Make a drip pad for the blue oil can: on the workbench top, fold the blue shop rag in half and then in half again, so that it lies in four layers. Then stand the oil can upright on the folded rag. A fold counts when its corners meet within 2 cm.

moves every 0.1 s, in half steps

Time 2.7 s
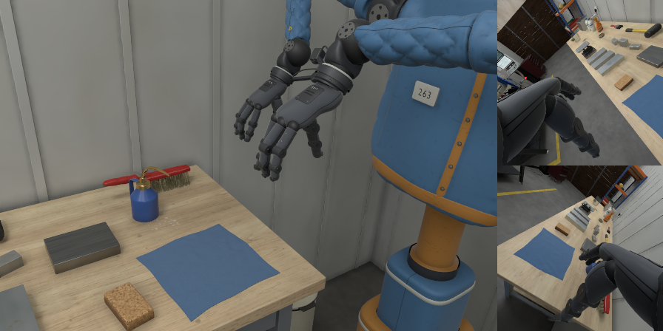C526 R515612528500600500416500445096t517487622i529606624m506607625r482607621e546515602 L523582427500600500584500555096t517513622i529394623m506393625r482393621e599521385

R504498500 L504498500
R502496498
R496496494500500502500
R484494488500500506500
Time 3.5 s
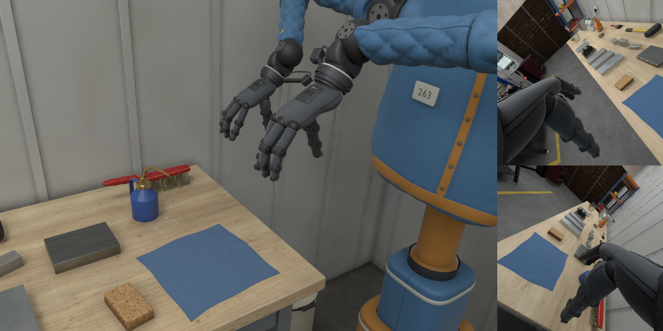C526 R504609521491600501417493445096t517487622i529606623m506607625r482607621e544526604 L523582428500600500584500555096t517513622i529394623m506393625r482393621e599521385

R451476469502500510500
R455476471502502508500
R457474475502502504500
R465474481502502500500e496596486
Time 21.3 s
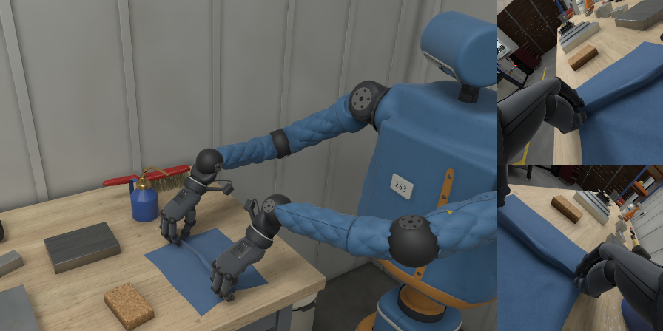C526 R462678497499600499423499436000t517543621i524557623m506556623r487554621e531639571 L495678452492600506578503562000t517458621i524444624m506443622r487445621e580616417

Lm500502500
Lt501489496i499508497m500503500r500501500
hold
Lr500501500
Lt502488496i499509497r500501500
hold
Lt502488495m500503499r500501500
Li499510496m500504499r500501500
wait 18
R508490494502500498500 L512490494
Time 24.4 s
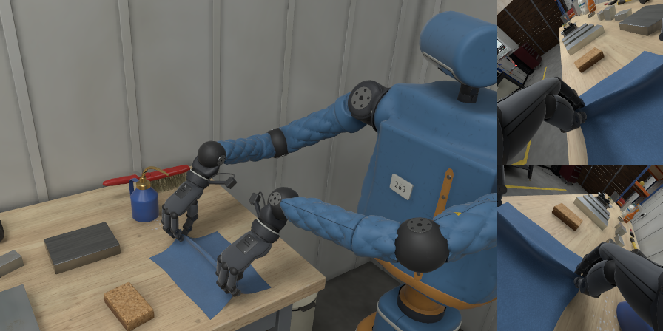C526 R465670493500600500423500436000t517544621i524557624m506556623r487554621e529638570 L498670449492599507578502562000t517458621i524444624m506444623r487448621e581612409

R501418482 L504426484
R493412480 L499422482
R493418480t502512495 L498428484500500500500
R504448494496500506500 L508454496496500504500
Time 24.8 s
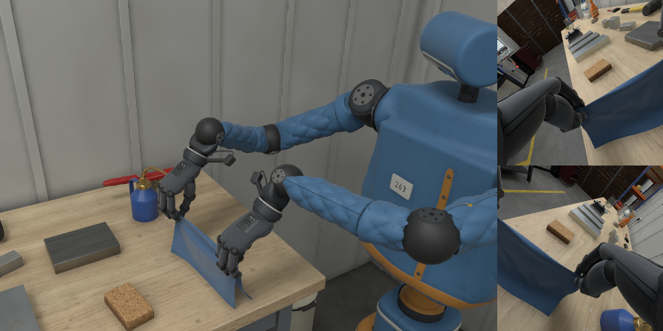C526 R463652489500600500423500436000t517543621i524557624m506556623r487554621e523632564 L498654445492599507578502562000t517457622i524444624m506444623r487448621e581603404

R520484509490500512500 L522488511494500510500
R535518527485500518500 L533518523490500514500e502522500
R545538535483502522500 L539536529488500516500
R547546535481500521500r500499500 L541540531485500518500e502536512
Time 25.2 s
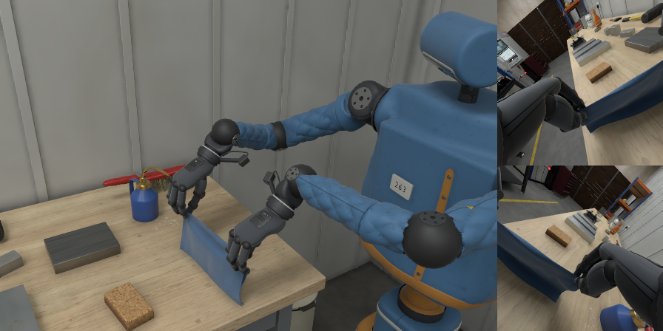C526 R469654493487599490424484437000t517544621i524557624m506556623r487554621e532635577 L504657449482598500577514562000t517457622i524444624m506444623r487448621e581605403

R547542533481500523500 L541536529485500518500e504548516
R547538533483500524500 L541532531488500516500e503548520
R547536533483500522500 L541530529488500516500e503544524
R547536535483500520500 L543528531488500516500e503538526
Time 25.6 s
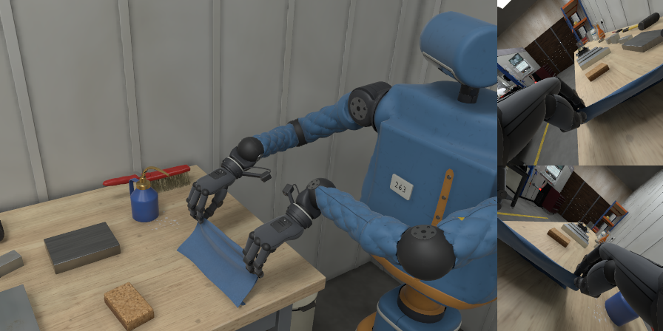C526 R478663500470593476429462441000t517544621i524557624m506556623r487553621e550638592 L512665456470595489574531559000t517457622i524444624m506444623r487448621e582615407

R549538537485500518500 L545528535488500514500e497518532
R549536537488500516500 L543528533490498512500e489498538
R547530535490500514500 L541524531492498510500r500501500e489494536
R539524529492500510500 L535518525494500508500e493500530
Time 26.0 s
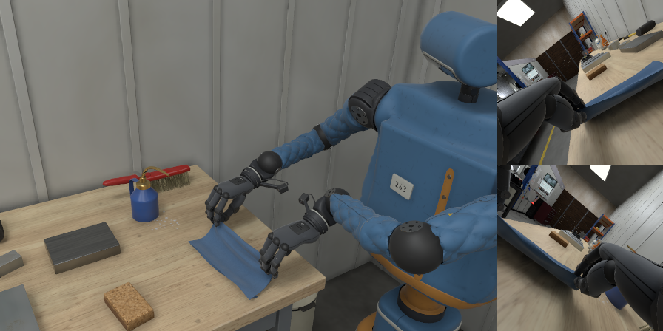C526 R488671508459585467434447446000t517544621i524557624m506556623r487553621e572644598 L521671463461590482571542557000t517457622i524444624m506444623r487448621e581617415

R529516521496500508500t502511496 L527512519496500506500e495502524
R518508511498500504500t501504498i500496498m500501499r500504500 L516506508t501495498i500504498m500499500r500496501e498500514
Rt500491501i501505500m500508501r499508500 L508500502t500508501i501494500m500492501r499492500
R502498500t500482502i501511501m500512501r499513500 Lt500517502i501488501m500487501r498482501
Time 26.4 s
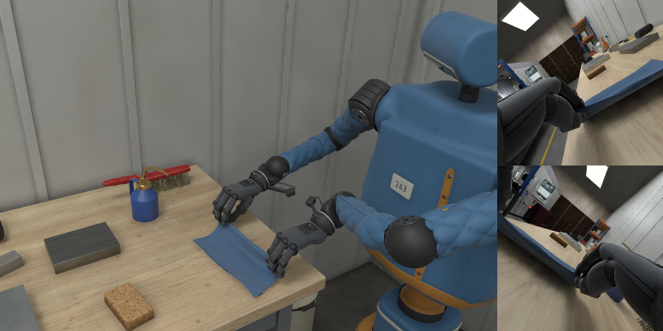C526 R492673511456583465437444447000t517542621i525558623m506558623r487556621e580644599 L524673466458589480569545556000t517458622i524443624m506442624r487445621e580617418

Rt500480502i501512501m500511501r499509500 Lt500519502i501487501m500489501r499486500
Rt500488502r499509500 L502498500t499512501
Ri500503500 Li500497500
Lt500501500
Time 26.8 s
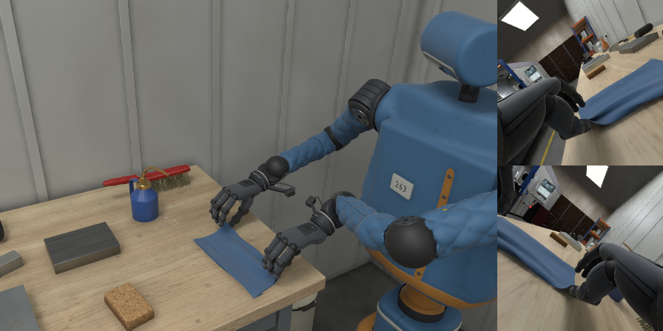C526 R492673511456583465436444447029t517524624i526569624m506569624r486568621e580644599 L524673466459589480569545556028t517476623i526430625m506431625r485431621e580617418

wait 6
R502496498
hold
hold
R510496506 L514496506498500500500
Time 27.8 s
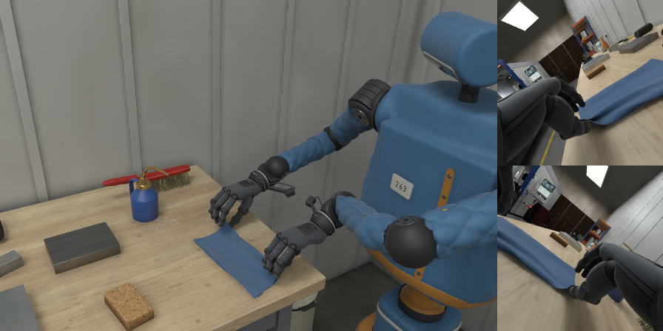C526 R492673511456583465436444447029t517524624i526569624m506569624r485569621e579644599 L524673466459589480569545556029t517476623i526430625m506431625r485431621e580617418

R518494513498500502500r500501500 L526492517r500499500
R525484519500500500500 L537484527500502500500e500508512
R529468521504500496500t500498499i500502500m500502500r500502500 L541474531504502496500t500502500i500498500m500497500r500497500e502512510
R522450515510500486500m500503500r500502500 L529456523508500488500e504510496
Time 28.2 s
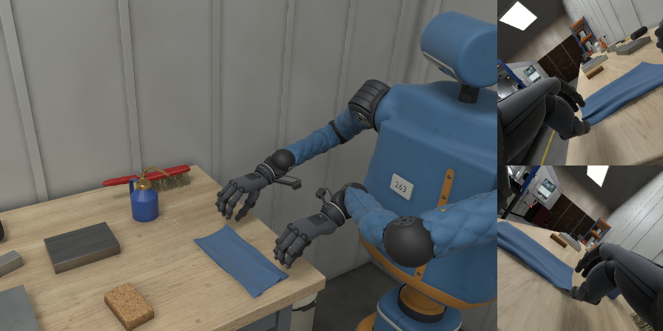C526 R497668516459585466435447446031t517523623i526570624m506570624r485571621e584640603 L532669472461590482571542556031t517477623i526429625m506429625r485429621e580619420

R510442504517500478500t500498500i500502500 L516444510512500484500t500503500i500498500e506508484
R500458486521498475500t500497500i500503500m500503500r500503500 L512440496512500484500i500498500m500498500r500498500e503496474
R495480472521494475500t500497500i500503500m500503500r500503500 L512442486510502486500t500502500i500498500e501484470
R489490460519492479500t500497500i500503500r500503500 L515452480506506490500e501482466
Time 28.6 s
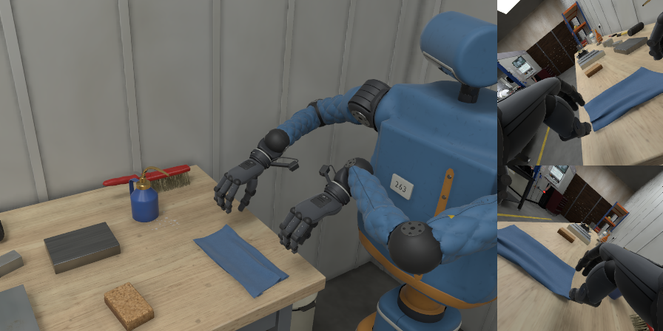C526 R497662512476595479429468438038t517520623i526574624m506574624r485574621e565626607 L534656471471595490576529558036t517479623i526427625m506427625r485427621e581618414

R487494452517490482500 L519460475502508492500e503480464
R487494454514490486500t500498500i500502500m500502500r500502500 L521466473502506494500t500501500i500499500m500499500r500499500e503472464
R489494464510492490500t500498500 L517474476502504496500e501466470
R493496474508494492500 L515482482500504496500e501472476
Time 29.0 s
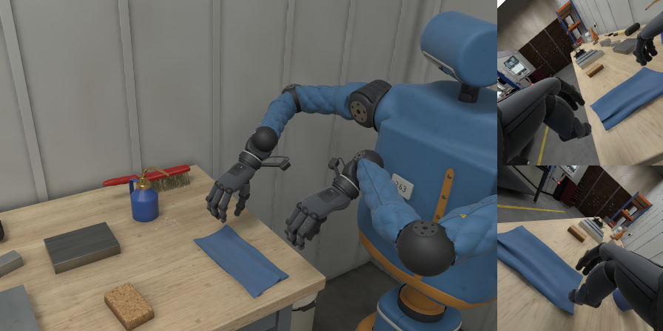C526 R494662503487598488430482430042t516518623i526576625m506576624r485576621e543613601 L538650466475597493580525555037t517480623i526426625m506426625r485426621e582612407

R495496476506492494500 L514484486500504496500e501476478
R495496474504492494500 L514484486500504496500e503478476
R495496472504492494500e485558464 L513484482500504496500e505476478
R495496468506492494500t500499500i500501500m500501500r500501500e483564455 L513482480500506498500t500501500e505472474
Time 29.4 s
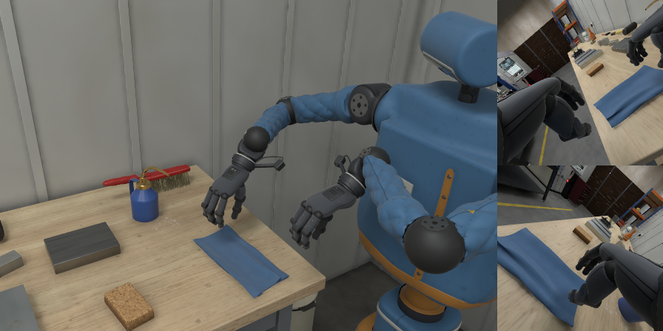C526 R492662498493599492434489426043t516517623i526576625m506576624r485577621e538621595 L540647463478597494582522552038t517480623i526426625m506426625r485426621e582607402

R491498452510486492500e470570429 L523476469502508496500e513466458
R488496432514476490500e453560407 L531468455502512492500t500501500i500499500m500499500r500499500e522446441
R496494436510468492500e456534421 L533468451500514490500t500501500e528436437
R505494456506466496500 L531472455500512490500t500501500i500499500m500499500e532440443
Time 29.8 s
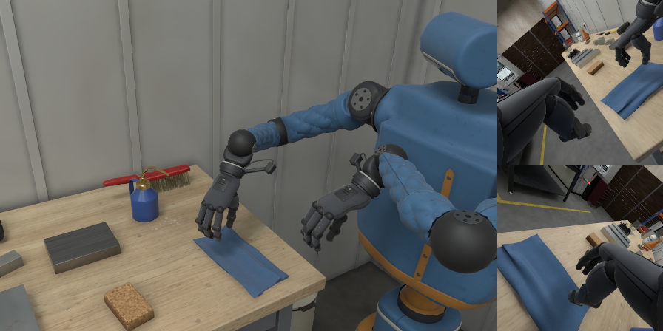C526 R491662485500600500450500414044t516517623i526577625m506577624r485577621e530632578 L547642453483598496588517544040t517481623i526425625m506425625r485425621e587596390

R511496476502466500500 L529476463502510490500i500499500e533444453
R512498484500466500500 L527480467502510490500t500501500m500499500r500499500e535448457
R512502486498466500500 L525484469500510490500e535464457
R512504486498466500500 L523484469500508492500t500501500i500499500e533484463
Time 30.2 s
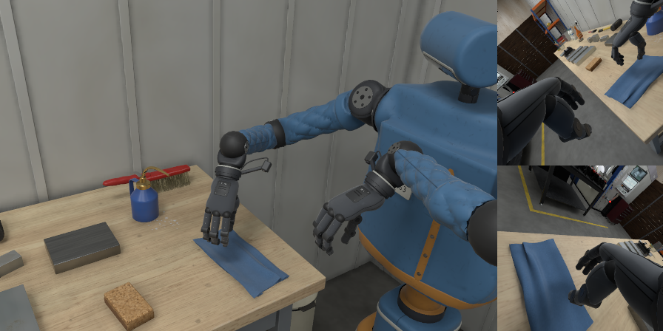C526 R493662482500600500474500403044t516517623i526577625m506577624r485577621e528632574 L552638446489599498592510538041t516482623i526424625m506424625r485424621e594585380

R512504488500466500500 L521486471500508492500
R512504490500464500500 L519488473500508492500t500501500m500499500r500499500
R512506494500464500500 L517488476500506494500
R512506496500466500500 L517490478500506496500
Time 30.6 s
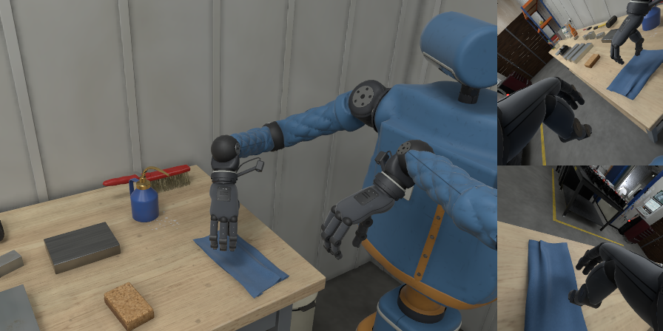C526 R495664480500600500502500400044t516517623i526577625m506577624r485577621e526633570 L556635440494600499594506533043t516483623i526424625m506423625r485423621e601583373

R512506496498466500500 L517490482500506496500
R512506496500466500500 L515492482500504496500
R512506498500466502500 L512494484500504496500
R512508500500466502500 L512494486500504496500t500501500i500499500r500499500
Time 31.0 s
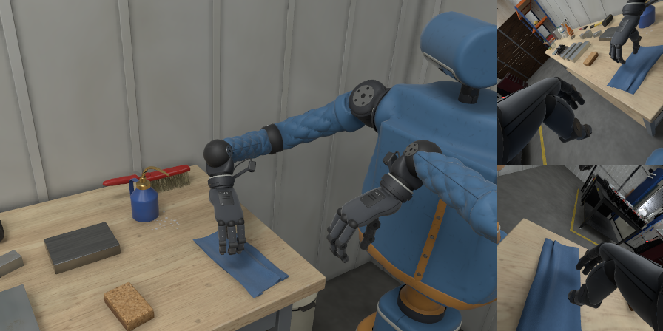C526 R497666479500600500528500404044t516517623i526577625m506577624r485577621e525634567 L559634436498600499596502529043t516483623i526424625m506423625r485423621e606582369

R512508502500466500500 L510494488500502496500
R514508504500466500500 L508494490500502498500
R514508504500468500500 L506496492500502498500
R512506504500474500500 L506498496
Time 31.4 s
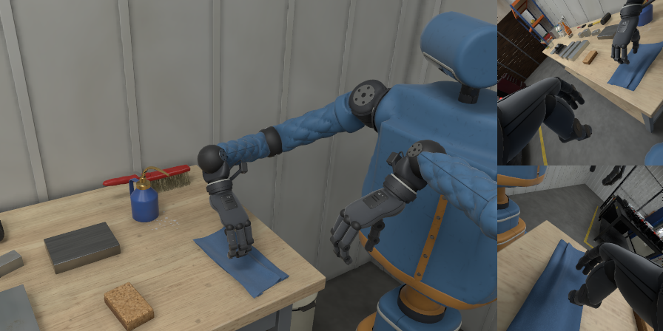C526 R500669480500600499551499414044t516517623i526577625m506577624r485577621e523634563 L560634435500600499596500528044t516484623i526423625m506423625r485422621e609582367

R508504504500480500500 L506498496
R506502504500486500500
hold
R504498500500498500500
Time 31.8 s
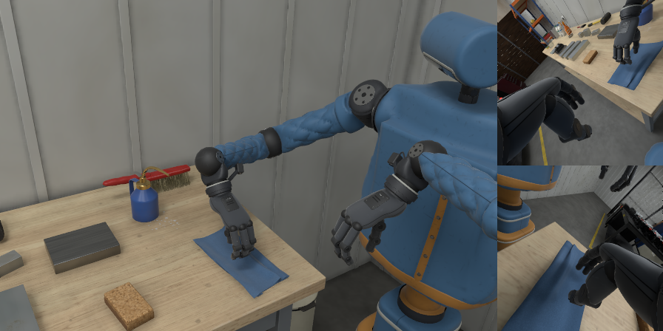C526 R500669481500600499559499419044t516517623i526577625m506577624r485577621e523635562 L560634434500600499596500528044t516484623i526423625m506423625r485422621e609582367

hold
hold
R502494506502510500500 L490510516502496500500t501500500i500501500r500501500
R500490514502518500500r500499500 L475524531502492500500t501498500i500502500m500502500r500502500
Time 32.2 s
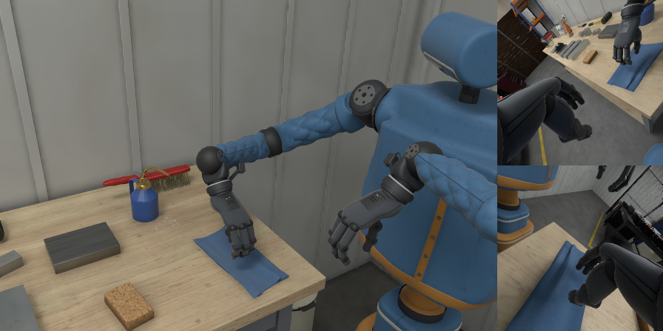C526 R500669482500600500555500416044t516517623i526577625m506577624r485577621e523634562 L558636436500600500596500530044t517484623i526423625m506423625r485423621e608583368

R497488522500526500500t501505500i500498500m500499500 L465538545500488500500t501495500i500503500
R497486524500534500500t500502500m500498500r500498500 L458546555500486502500t500498500m500502500r500503500
R497488526500538500500t501504500i500498500m500499500 L456548557502486502500t500497500i500502500m500502500
R497490526500536500500t501508499i500495500m500497500 L458546553502486502500t500492499i500505499m500504499r500502500
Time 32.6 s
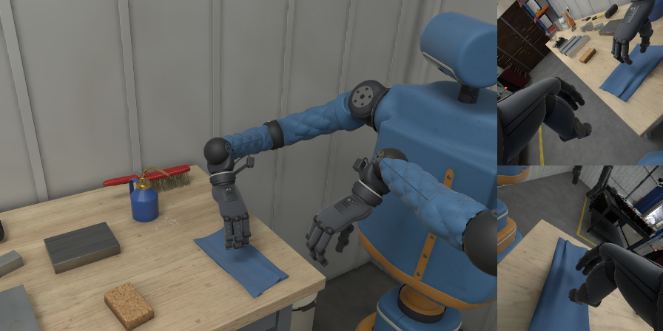C526 R499667487500600500531500405039t517520623i526575625m506576624r485576621e526632572 L548646448500600501592500540037t517480623i526426625m506426625r485426621e594589380

R499490526500536500500t500501500i500499500m500500501r500499500 L461544549502486502500t500498500i500502500m500501500
R499492526500536502500t500498500m500499500r500499500 L463540547502486502500t500494499i500504499m500503499r500502500
R497494526500536502500 L467536543502488502500t500503500i500499500m500500501
R497494526500536500500 L469534539502490502500e477544549
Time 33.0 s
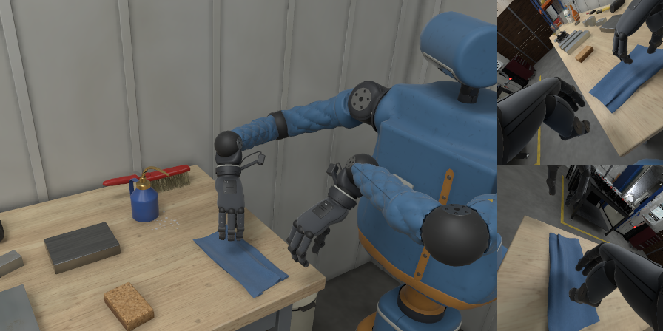C526 R498666493500600500504500400038t517520623i526574625m506575624r485575621e530628582 L539656458499600502587500549031t517476623i526429624m506428625r485428621e585596394

R499494524500536500500 L473532535500490502500t500504501m500499500e483556546
R499496524500536500500 L477528531500490502500e489558542
R497500526500536500500 L479524529502492504500e493552538
R497500526500536500500 L479524527502492502500e493538538
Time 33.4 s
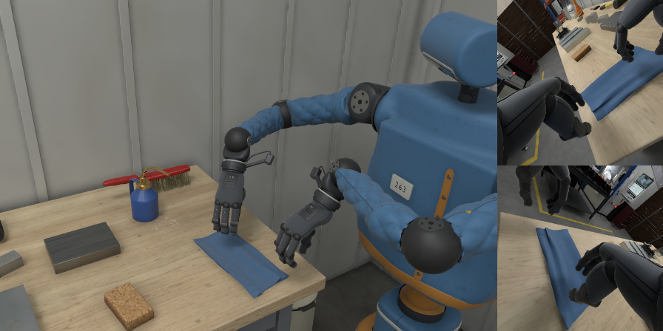C526 R497666499500600500476500403038t517520623i526574625m506574624r485575621e535622590 L533662466498600502584501555035t517479624i526428624m506427624r485428621e582608403

R499502526500536500500 L479524525500492502500e493526538
R497504526500536500500 L481522523500494502500e497530534
R497508526500536500500 L485520522500494502500e499536534
R497510526500536502500 L485518522502494502500e499528532
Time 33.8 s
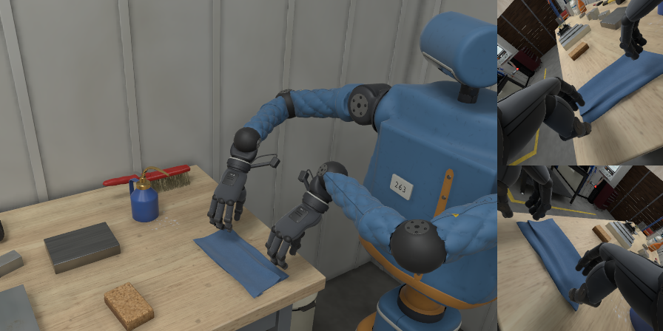C526 R496668505500600500450500414038t517520623i526574625m506574624r485575621e538616596 L529668471497600502581501559035t517479624i526428624m506427624r485428621e581615411

R499510526500536502500 L485516520502494502500
R499510524500536500500 L488514516
R499510522500532500500 L492512512500496502500
R499510520502528500500 L496508508
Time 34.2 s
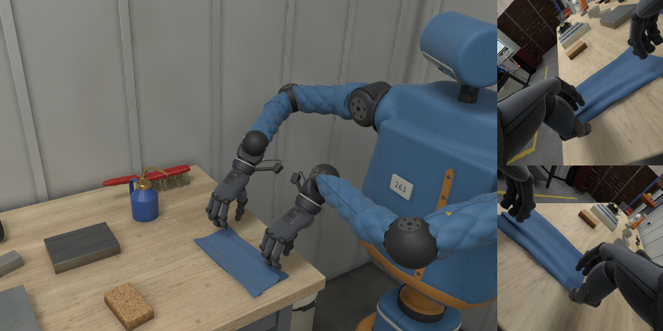C526 R495671510499600500429499429038t517520623i526574625m506574624r485575621e540612600 L526671474496600502578501562035t517479624i526428624m506427624r485428621e580617417

R500508516502520500500 L500504506
R502504508500514500500 L500502502
R502500504
hold
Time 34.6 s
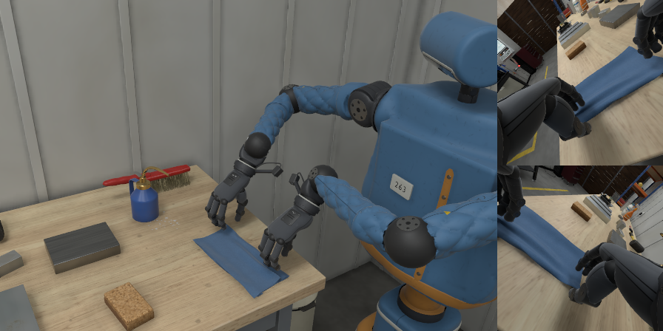C526 R494672512500600500423500436038t517520623i526574625m506574624r485575621e541612600 L525672475496600502578501562035t517479624i526428624m506427624r485428621e580618418

hold
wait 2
R504514500 L502514500500498500500
R504530500 L502528500e508528508
R504528500 L504528500e512536506
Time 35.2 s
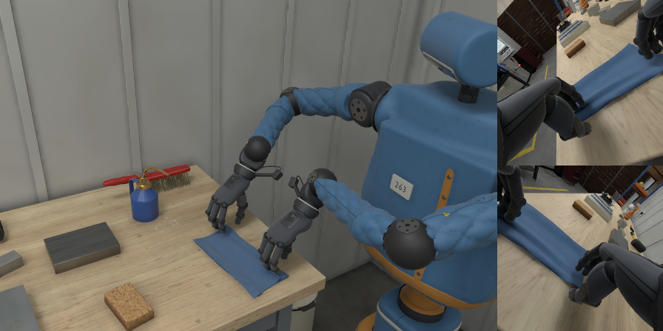C526 R494676512500600500423500436038t517520623i526574625m506574624r485575621e542615600 L525676475496600502578501563035t517479624i526428624m506427624r485428621e581620419

R504518500 L504518498e510526504
R504508500 L504508498e506512504
hold
L502502498
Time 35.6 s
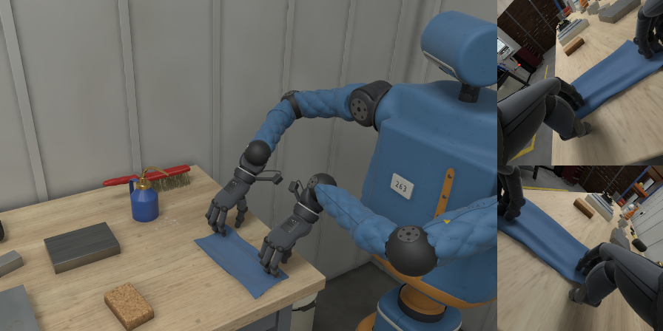C526 R494678512499600500423499436038t517520623i526574624m506574624r485575621e543617599 L525678475496600502578502563035t517479624i526428624m506427624r485428621e582624420

Rm500500501 Lt499500500m500500501r500499499
hold
R504504502500502498500i500501501 L502502498500500498500m500500501
hold
Rm500501502 Lt500499500r500500501
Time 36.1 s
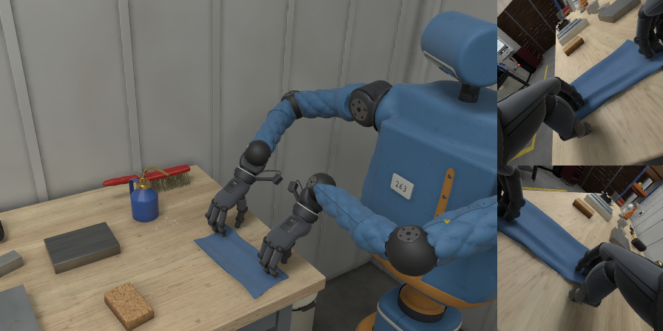C526 R494678512499600499423498436037t517520623i526573625m506573624r485575621e543617599 L525678475497600502578501563034t516479624i526428624m506428624r485427620e582623420

R504502502502500496500t500502500i500499500m500498501r500497500 L504504498t500497500i500501501m500502501r500502501
Ri500498499m500499500r501493500 Lt500496499i500500501m500500501r501506500
Rt500506499i500495499m500498499 Lt501493499i500503500m500502500
Rt500499500i500499500m500499500r500499500 Lt501493499i500503499m500502500r500505500
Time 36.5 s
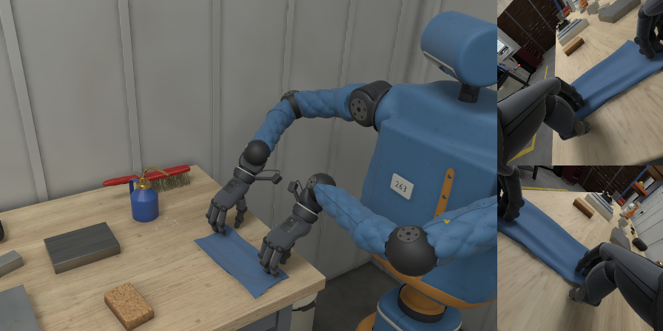C526 R494678512500600499423499436033t517522623i526571624m506572624r485569621e543617599 L525678475496600502578501562029t517475623i526429625m506429624r486432621e582623420

Rt500502500i500498500r500498500 Lt500496500
Rt500499501r500501500 Lt500503501i500500501m500500501r500501500
Ri500500501m500501500r500498500 Lt500501500i500502500m500500501r500502500
Rt500504499i500497499m500499500r500498500 Lt500502500i500501500m500501500r500499500
Rt500502500i500498500m500497501r500501500 Lt500498500i500502500m500500501r500502500
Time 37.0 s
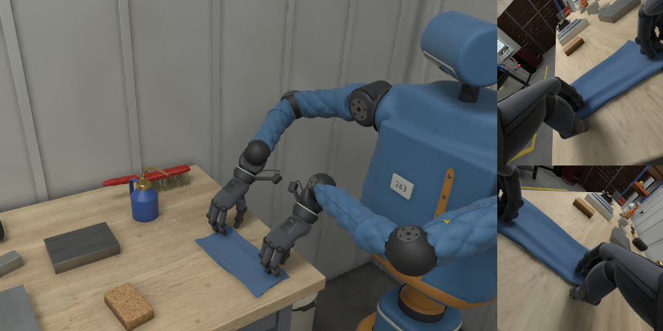C526 R494678512500600499423500436029t517525623i526569624m506571624r486567621e543617599 L525678475496600502578501562025t517473623i525432625m506431624r486434621e582623420

R504504502t500504500m500500501r500498500 Lt500494499i500503499m500501500
Rt500505499i500498500m500500501
Rt499500500i500501500r500499500 Lt500503500i500500501m500502500r500497500
Rt500503500i500498500m500499500r500498500 L504504500t500503501i500500501r500499500
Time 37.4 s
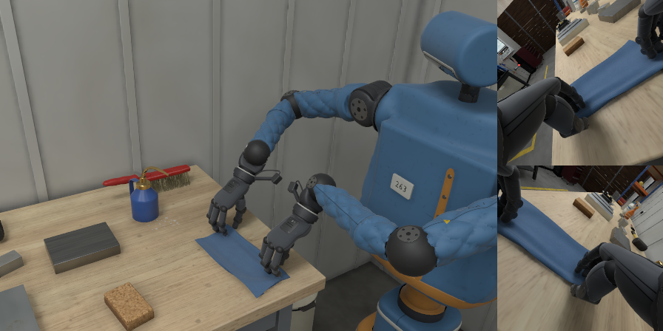C526 R494678512500600499423499436026t517527623i525568624m506570624r486566621e543617599 L525678475496600502578501562021t517471623i525434625m506432624r486434621e582623420

Rt500499501r500501500 Lt500502501i500498500m500499501r500501500
Ri500500501m500500501r500498500 Lt500495499i500501499m500500501r500503500
Rt500503499i500498499m500499500r500498500 Lt500501500i500499500r500501500
R506504502t500506498i500496499m500498500r500497500 Lt500498499i500502500r500502500
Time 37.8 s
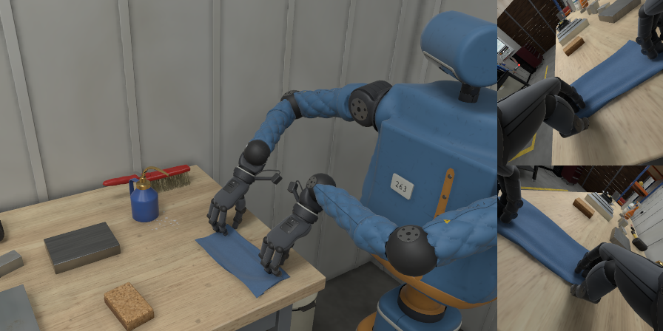C526 R494678512500600499423499436023t517529623i525567624m506569624r486564621e543617599 L525678475496600502578501563020t517470623i525434624m506433624r486436621e582623420

Lt500497499i500503500m500501500r500502500
L506502500
Rt500501500 Lt500497500
L504504500
R504504502 Lt500504502i500499501m500500501r500497500
Rt500501500 Lt500503501i500499500m500499501r500501500
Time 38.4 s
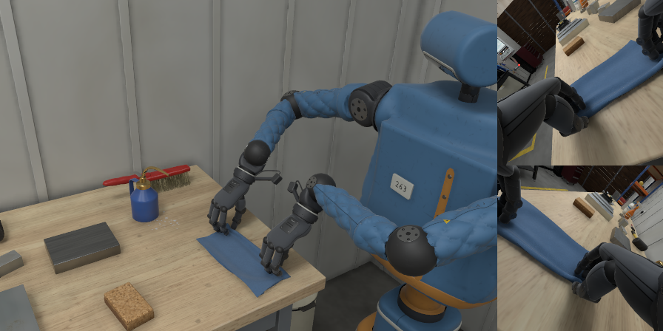C526 R494678512500600499423499436016t517533622i525564624m506567623r486563621e543617599 L525678475496600502578501563016t517468623i525436624m506434624r486437621e582623420

Lt500497499i500502499m500500501r500502500
Rr500499500 Lt500495499i500503499m500501500r500503500
Ri500499500m500499500 Lr500502500
hold
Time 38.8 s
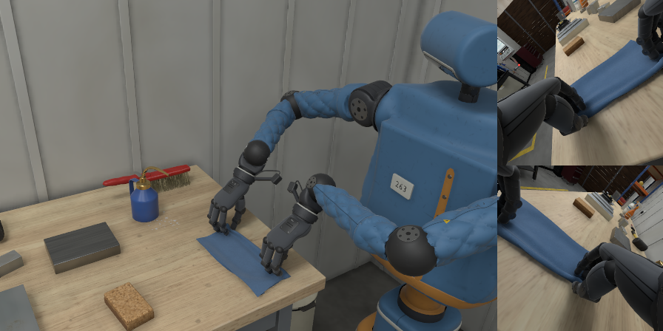C526 R494678512500600499423499436015t517534622i525564624m506566623r486562621e543617599 L525678475497600502578501563010t517464622i525439623m506435623r486440621e582623420

R506504502
Rm500500501 Li500501500m500500501r500501500
L506504500
Rt500501500
Ri500499500 Lt500499500i500501500m500500501r500501500
hold
Rr500499500 Li500502500m500500501
Ri500499500 Lm500501501r500501500
Lt500499500
Lr500501500
Rm500499500 Li500501500r500501500
Rt500501500 Lt500499500r500501500
Ri500499500 Li500502500m500500501
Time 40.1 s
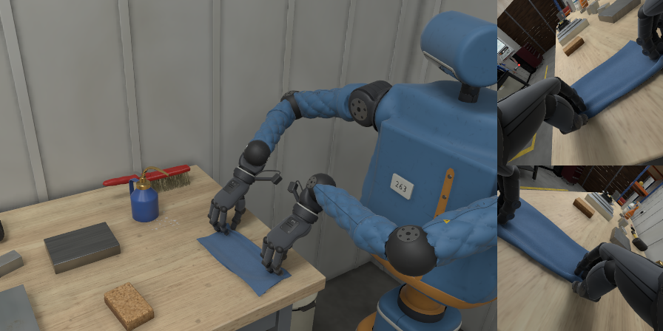C526 R494678512500600499423499436013t517535622i525563624m506565623r486561621e543617599 L525678475496600502578501562005t517462622i525441624m506438624r486442621e582623420

Lr500501500
Lt500499500m500501501
Ri500499500r500499500 Lr500501500
Lt500498500i500501500r500501500
Li500502500r500502500
Ri500499500
Lt500498499m500501500
Rt500502500i500498500m500499501 Lt500497499i500502499r500501500
Rt501507498i500495499m500498500 Lt501492497i500505498m500503499
Rt501514495i499492497m500496499 Lt501487495i499508497m500504499
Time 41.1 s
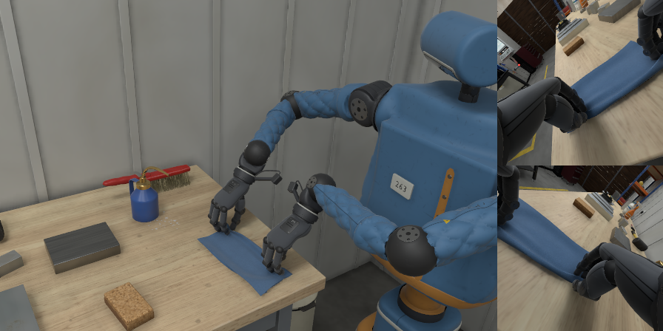C526 R494678512500600499423500436007t518539621i525560623m506564623r486560621e543617599 L525678475497600502578501562000t518458622i524444624m506441623r487445621e582624420

Ri499492497m500496499r500499500
R504504502t501509497
Rm500498500 Lt502489495i499509497r500501500
Rr500499500 Lm500502500
Rt501506498i499494499
Rm500499500r500499500 L504504498t503490496
Rt501507497i499493498m500498500r500499500 Lm500502499
Rt501508497r500498500 L504500498t502494498i499507498m500500499r500499500
